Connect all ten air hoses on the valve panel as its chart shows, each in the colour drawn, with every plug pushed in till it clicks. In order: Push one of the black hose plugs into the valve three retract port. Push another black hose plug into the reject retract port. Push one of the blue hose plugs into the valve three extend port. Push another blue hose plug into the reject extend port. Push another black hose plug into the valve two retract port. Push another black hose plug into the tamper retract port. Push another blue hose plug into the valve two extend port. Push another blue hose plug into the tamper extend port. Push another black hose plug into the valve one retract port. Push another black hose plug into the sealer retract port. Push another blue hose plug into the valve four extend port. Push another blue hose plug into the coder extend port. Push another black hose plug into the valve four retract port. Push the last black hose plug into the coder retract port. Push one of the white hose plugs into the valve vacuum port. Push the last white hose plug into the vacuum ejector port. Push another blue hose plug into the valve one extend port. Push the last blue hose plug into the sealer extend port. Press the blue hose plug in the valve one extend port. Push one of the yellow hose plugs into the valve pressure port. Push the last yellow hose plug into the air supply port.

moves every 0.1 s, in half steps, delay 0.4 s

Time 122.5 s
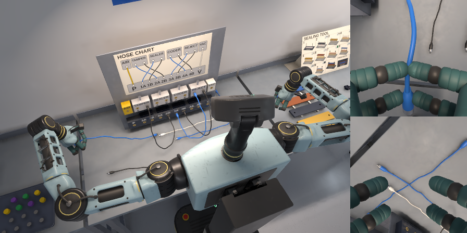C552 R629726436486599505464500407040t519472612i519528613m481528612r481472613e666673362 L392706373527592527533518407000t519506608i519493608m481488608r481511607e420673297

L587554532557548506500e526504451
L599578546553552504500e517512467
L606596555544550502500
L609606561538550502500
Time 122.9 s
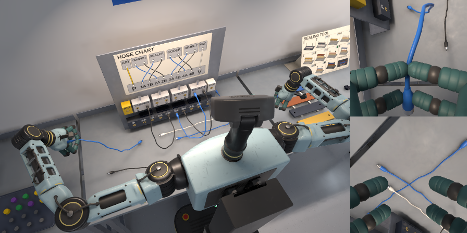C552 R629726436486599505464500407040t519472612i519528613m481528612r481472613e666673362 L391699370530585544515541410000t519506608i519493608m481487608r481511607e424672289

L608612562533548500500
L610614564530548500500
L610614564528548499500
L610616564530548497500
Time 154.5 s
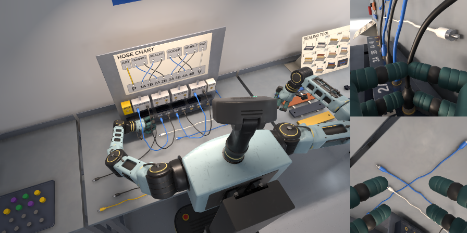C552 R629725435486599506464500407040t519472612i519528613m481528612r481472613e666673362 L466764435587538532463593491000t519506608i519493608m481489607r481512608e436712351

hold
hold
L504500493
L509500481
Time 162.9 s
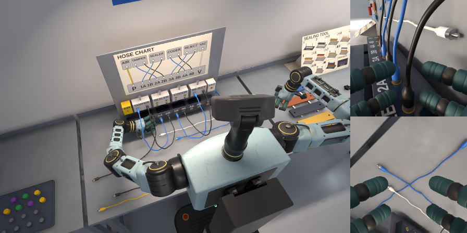C552 R629726436486599505464500407040t519472612i519528613m481528612r481472613e666673362 L466764435587538532463593490024t519520609i519480609m481480609r481520609e435712350

hold
hold
L500500500
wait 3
L503498494499498499500t500495500i500505500m500505500r500495500
L504498490497498497500
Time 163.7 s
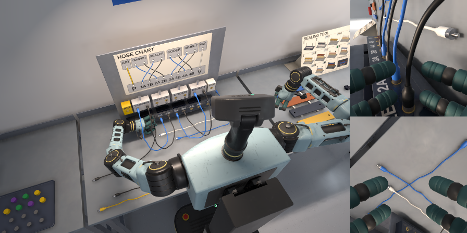C552 R629726436486599505464500407040t519472612i519528613m481528612r481472613e666673362 L466764435587538532463593490024t519520609i519480609m481480609r481520609e435712350

L504498490t500495500i500505500m500505500r500495500
Lt500495500i500505500m500505500r500495500
Lt500495500i500505500m500505500r500495500
Lt500495500i500505500m500505500r500495500
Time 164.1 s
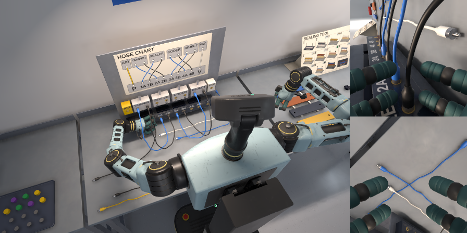C552 R629726436486599505464500407040t519472612i519528613m481528612r481472613e666673362 L466764435587538532464593490019t519518609i519482609m481482609r481518609e436712350

Lt500495500i500505500m500499500r500501500
Lt500495500i500505500r500501499
Lt500495500i500505500
Lt500499499i500501499m500502499r500498499
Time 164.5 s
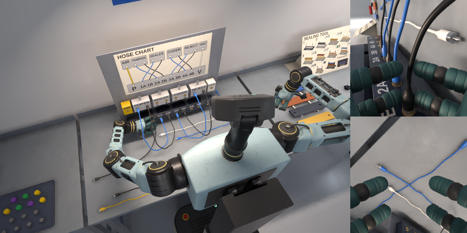C552 R629726436486599505464500407040t519472612i519528613m481528612r481472613e666673362 L467764435587537532465593489009t519512609i519487609m481486609r481514609e435713349

Lt500496496i500507495m500508496r500493496
Lt500492493i500512490m500512492r500488492
L500498497t500490492i500515488m500515489r500486490
hold
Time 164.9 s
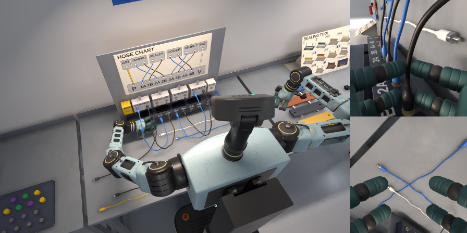C552 R629726436486599505464500407040t519472612i519528613m481528612r481472613e666673362 L467764435587537532465593489002t519508611i519490611m481485610r481514609e435713349

Li500514489m500513490
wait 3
L499498499
L496498502
L496498504
L495498509
L493498510
L494498513
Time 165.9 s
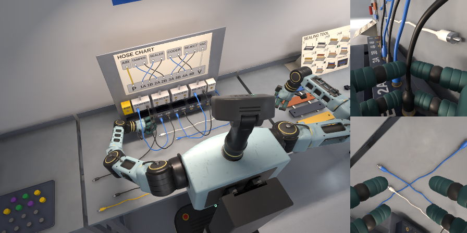C552 R629726436486599505464500407040t519472612i519528613m481528612r481472613e666673362 L467764435587537532465593489001t519508610i519491609m481488609r481512609e435713349

hold
hold
L496498504
L497498497
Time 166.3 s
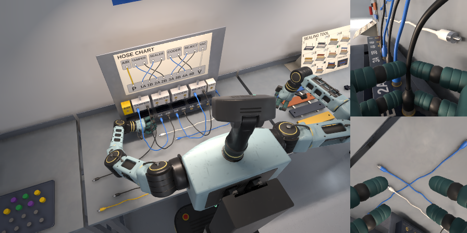C552 R629726436486599505464500407040t519472612i519528613m481528612r481472613e666673362 L467764435587537532465593489001t519508610i519491609m481488609r481512609e436713350

L497498497499500499500
hold
hold
L497498500500500500500
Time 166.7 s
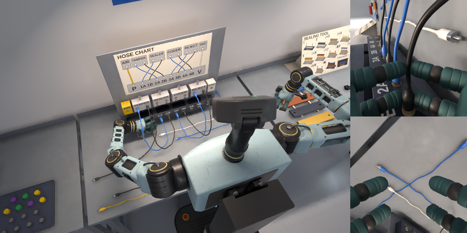C552 R629726435486599506464500407040t519472612i519528613m481528612r481472613e666673362 L467764435587537532465593489001t519508610i519491609m481488609r481512609e436713350

hold
hold
hold
Lt500492493i500512490m500511491r500489491
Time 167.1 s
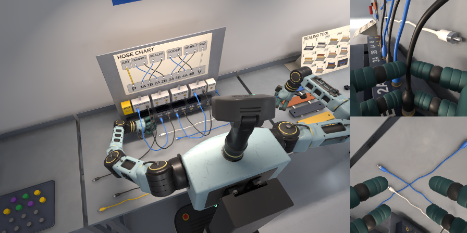C552 R629726436486599505464500407040t519472612i519528613m481528612r481472613e666673362 L467764435587537532465593488001t519508610i519491609m481488609r481512609e435713349

Lt500500497i500503495m500504496r500496496
Lt500508499i500493499m500495499r500505499
Lt500511500i500489500m500492500r500508500
Lt500512501i500488501m500492500r500508501
L500498497t500506501i500493501
Lt500501500i500498500m500498500r500502500
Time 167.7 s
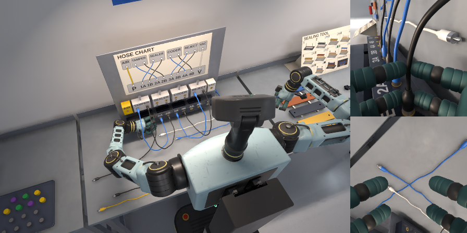C552 R629726436486599505464500407040t519472612i519528613m481528612r481472613e666673362 L467764435587537532465593488002t519509608i519491608m481487609r481512608e435713349

hold
hold
hold
L482492490t500506501i500495501m500495501r500505501
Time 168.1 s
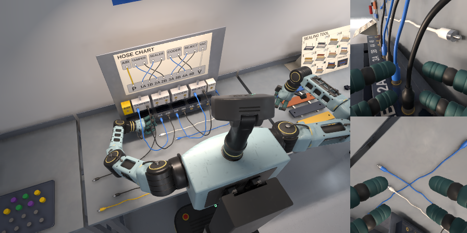C552 R629726436486599505464500407040t519472612i519528613m481528612r481472613e666673362 L466764435587537532465593488025t519521609i519480609m481479609r481520609e435713349

L465484479t500508504i500492504m500492504r500508504
L433478464
L410476451t500504502e473478479
L379480440e479480484
L362482432500500500500e487482494
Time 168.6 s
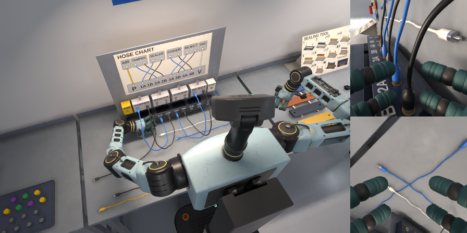C552 R629726436486599505464500407040t519472612i519528613m481528612r481472613e666673362 L466764435587537532465593488026t519521609i519479609m481479609r481521609e435713349

L352484426499498501500
L351482420497492506500
L362474411492480515500
L376466404489464525500
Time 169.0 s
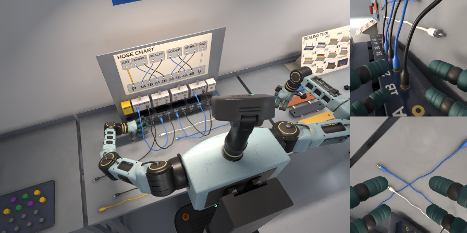C552 R629726436486599505464500407040t519472612i519528613m481528612r481472613e666673362 L454761428587537532465593488040t519528612i519472612m481472613r481528612e431710345

L397456399479450535500
L418448397472438540500
L441448401465432541500
L457454405461428540500
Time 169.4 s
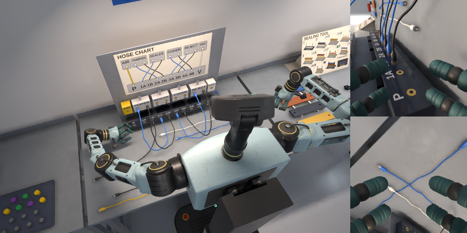C552 R629726436486599505464500407040t519472612i519528613m481528612r481472613e666673362 L430758417584540536463592485040t519528612i519472613m481472613r481528612e428707342

L466468410457426536500
L464482411453424531500e521378417
L463502413450426525500e523408445
L462518414449426521500
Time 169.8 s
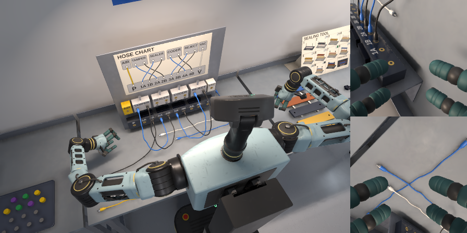C552 R628726436486599505464500407040t519472612i519528613m481528612r481472613e666673362 L415753403565558550454581465040t519528612i519472613m481472613r481528612e418691312

L460538416446426516500
L459554417444426511500
L458568419442426504500
L455576419441426500500
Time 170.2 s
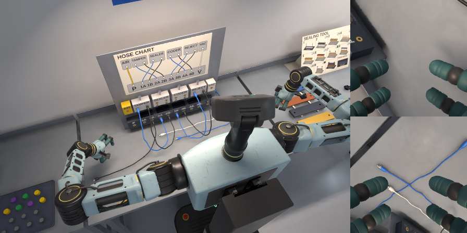C552 R629726436486599505464500407040t519472612i519528613m481528612r481472613e666673362 L408749387525583550464556425040t519528612i519472613m481472613r481528612e421670297

L459572426447432496500
L466562437456444495500
L478542456470462494500
hold
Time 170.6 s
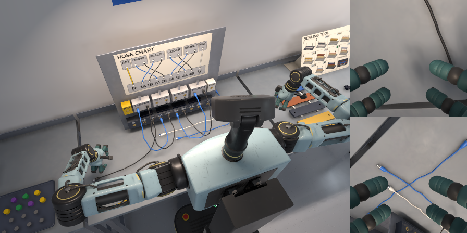C552 R629726436486599505464500407040t519472612i519528613m481528612r481472613e666673362 L401757374503596529496529404040t519528612i519472613m481472613r481528612e421665296

hold
hold
L503500497
hold
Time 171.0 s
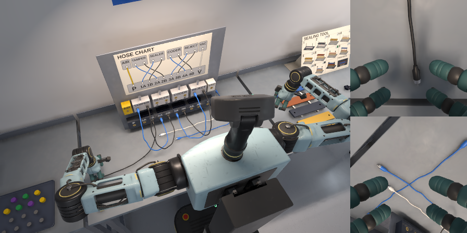C552 R629726436486599505464500407040t519472612i519528613m481528612r481472613e666673362 L395767363501600504528504404040t519528612i519472613m481472613r481528612e419672300

hold
L500514497500496500500t500498498i500502498m500502498r500498498
L499530499500492500500t500497497i500502497m500503497r500498497
L497550497500488500500i500502497r500498497
L497562497500486500500t500497498i500503498m500503498r500497498
